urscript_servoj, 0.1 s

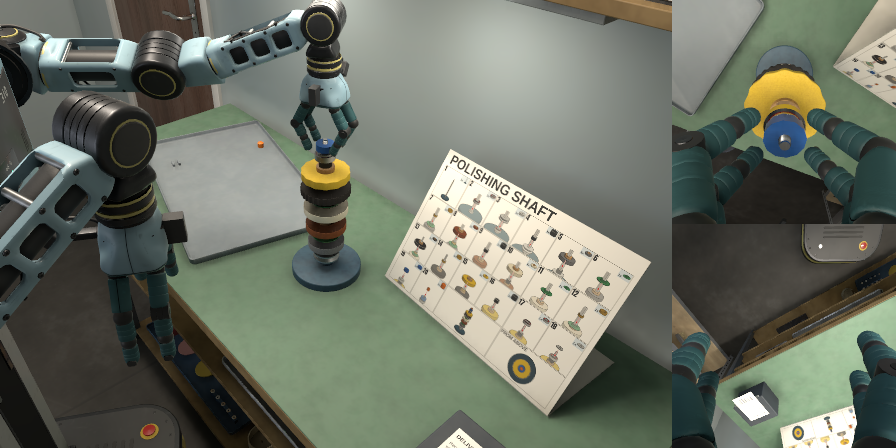R joints 50 82 -22 127 -77 115 135, 339 -333 352, 0 0 -100, 0 100 0, 112, tips 19 -66 131, 19 66 131, -19 66 131, -19 -66 131. L joints 82 -9 -23 32 23 -112 165, 617 85 312, 0 0 -100, 81 -59 0, 35, tips 18 26 131, 19 -26 131, -19 -26 131, -19 26 131. Torso joints 742. Base. Camera 453 -816 812, 16 78 -60, 98 -20 0
servoj([0.8694, 1.4288, -0.3880, 2.2249, -1.3367, 2.0093, 2.3630]) # right
rq_move(0) # right
set_thumb([0.019, -0.066, 0.131]) # right
set_index([0.019, 0.066, 0.131]) # right
set_middle([-0.019, 0.066, 0.131]) # right
set_ring([-0.019, -0.066, 0.131]) # right
servoj([1.4398, -0.1598, -0.3971, 0.5643, 0.4030, -1.9633, 2.8868]) # left
rq_move(174) # left
set_thumb([0.018, 0.026, 0.131]) # left
set_index([0.019, -0.026, 0.131]) # left
set_middle([-0.019, -0.026, 0.131]) # left
set_ring([-0.019, 0.026, 0.131]) # left
set_torso([0.742])
set_base([0.000, 0.000, 0.0000])

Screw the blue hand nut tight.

servoj([1.4437, -0.1616, -0.3974, 0.5529, 0.4026, -1.9577, 2.8855]) # left
rq_move(222) # left
set_thumb([0.018, 0.014, 0.131]) # left
set_index([0.019, -0.015, 0.131]) # left
set_middle([-0.019, -0.014, 0.131]) # left
set_ring([-0.019, 0.014, 0.131]) # left
set_base([0.000, 0.000, -0.0001])
